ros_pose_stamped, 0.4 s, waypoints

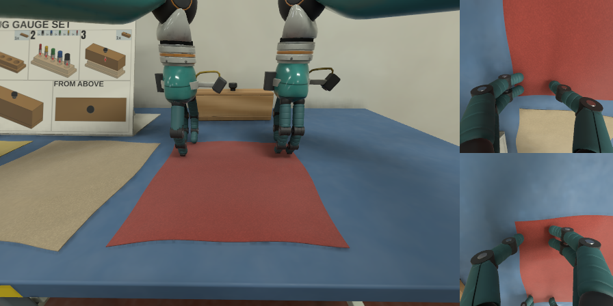R 545 -107 884, 0 0 -100, -100 1 0, 40, tips 0 -29 146, 12 28 147, -12 28 147. L 544 93 880, 0 3 -100, -100 0 0, 41, tips 0 29 145, 12 -28 147, -12 -28 147. Base. Head 0 29. Camera 198 0 1042, 88 0 -48, 0 -100 0
right_pose: {position: {x: 0.5450, y: -0.1074, z: 0.8840}, orientation: {x: -0.705, y: 0.710, z: -0.001, w: 0.003}}
right_gripper: {position: 0.0401}
right_thumb: {thumb_x: 0.0000, thumb_y: -0.0293, thumb_z: 0.1457}
right_index: {index_x: 0.0115, index_y: 0.0281, index_z: 0.1472}
right_middle: {middle_x: -0.0115, middle_y: 0.0276, middle_z: 0.1468}
left_pose: {position: {x: 0.5438, y: 0.0933, z: 0.8804}, orientation: {x: -0.707, y: 0.707, z: 0.012, w: 0.011}}
left_gripper: {position: 0.0406}
left_thumb: {thumb_x: 0.0000, thumb_y: 0.0293, thumb_z: 0.1451}
left_index: {index_x: 0.0115, index_y: -0.0284, index_z: 0.1465}
left_middle: {middle_x: -0.0115, middle_y: -0.0283, middle_z: 0.1465}
base: {forward: 0.0000, left: 0.0000, turn_left: 0.000}
head: {pan: 0.001, tilt: 0.499}

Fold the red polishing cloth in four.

right_pose: {position: {x: 0.5443, y: -0.1065, z: 0.8776}, orientation: {x: -0.705, y: 0.710, z: -0.001, w: 0.003}}
right_gripper: {position: 0.0402}
right_thumb: {thumb_x: 0.0000, thumb_y: -0.0294, thumb_z: 0.1456}
right_index: {index_x: 0.0115, index_y: 0.0282, index_z: 0.1472}
right_middle: {middle_x: -0.0115, middle_y: 0.0277, middle_z: 0.1468}
left_pose: {position: {x: 0.5430, y: 0.0932, z: 0.8737}, orientation: {x: -0.707, y: 0.707, z: 0.012, w: 0.011}}
left_gripper: {position: 0.0407}
left_thumb: {thumb_x: 0.0000, thumb_y: 0.0294, thumb_z: 0.1450}
left_index: {index_x: 0.0115, index_y: -0.0289, index_z: 0.1465}
left_middle: {middle_x: -0.0115, middle_y: -0.0284, middle_z: 0.1465}
base: {forward: 0.0001, left: -0.0001, turn_left: 0.000}
head: {pan: 0.002, tilt: 0.498}
